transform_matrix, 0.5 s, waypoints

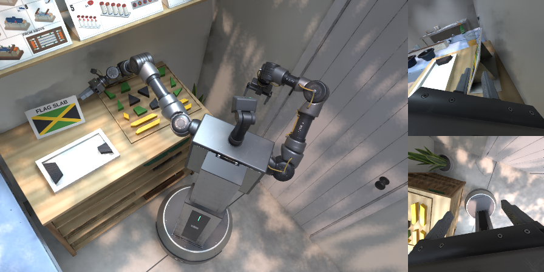R 456 -26 274, 0 0 -100, 0 -100 0, 110. L 108 848 134, -86 42 -30, 51 70 -50, 27. Base. Camera -751 63 1574, 54 5 -84, 35 -92 17
right matrix: 1.000 0.000 0.000 0.456 0.000 -1.000 -0.001 -0.026 0.000 0.001 -1.000 0.274; gripper: 0.110
left matrix: 0.004 0.515 -0.857 0.108 0.579 0.698 0.422 0.848 0.815 -0.498 -0.295 0.134; gripper: 0.027
base: 0.000 0.000 0.000

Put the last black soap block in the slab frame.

right matrix: 1.000 0.000 0.000 0.456 0.000 -1.000 0.000 -0.026 0.000 0.000 -1.000 0.274
left matrix: 0.005 0.535 -0.845 0.124 0.598 0.676 0.431 0.823 0.802 -0.507 -0.317 0.140; gripper: 0.032
